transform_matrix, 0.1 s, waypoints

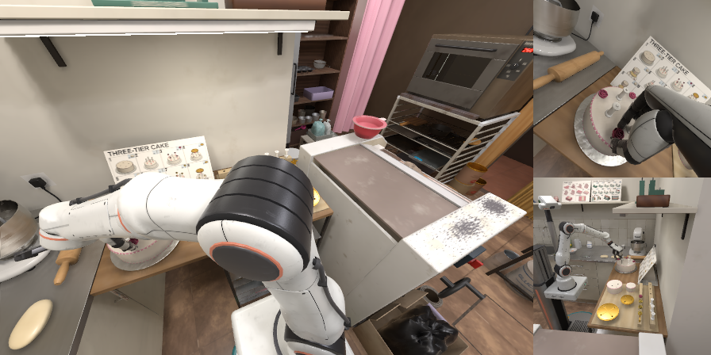R 470 448 1040, -1 0 -100, 99 11 -1, 11, tips 22 43 176, 22 88 178, 9 64 89, -15 61 79, -31 59 72. Base. Camera 19 129 1599, 70 -26 -66, -35 -94 0
matrix: -0.108 0.994 -0.006 0.470 0.994 0.108 0.003 0.448 0.004 -0.006 -1.000 1.040; gripper: 0.011; thumb: 0.022 0.043 0.176; index: 0.022 0.088 0.178; middle: 0.009 0.064 0.089; ring: -0.015 0.061 0.079; little: -0.031 0.059 0.072
base: 0.000 0.000 0.000

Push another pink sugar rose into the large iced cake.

matrix: -0.107 0.994 0.003 0.470 0.994 0.107 0.000 0.448 0.000 0.003 -1.000 1.033; gripper: 0.000; thumb: 0.023 0.050 0.175; index: 0.023 0.081 0.177; middle: 0.009 0.063 0.090; little: -0.030 0.058 0.073
base: 0.000 -0.001 -0.001
